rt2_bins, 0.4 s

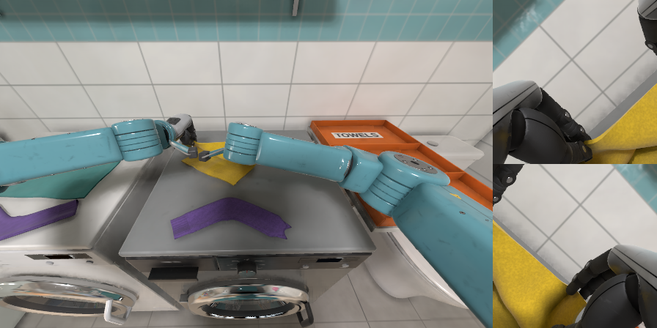R 646 21 95, 43 0 -90, 90 0 43, 39, tips 15 19 124, 21 74 126, 4 74 125. L 655 171 117, 50 -3 -87, -87 4 -50, 0, tips 15 -39 125, 22 -48 125, 3 -46 125. Base. Head 0 40. Camera 208 0 395, 76 0 -65, 0 -100 0

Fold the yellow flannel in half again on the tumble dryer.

0 133 127 130 128 128 128 187 128 132 128 128 121 128 128 122 128 128 128 128 128 128 128 255 128 128 128 128 128 128 128 128 128 128 128 128 128 128
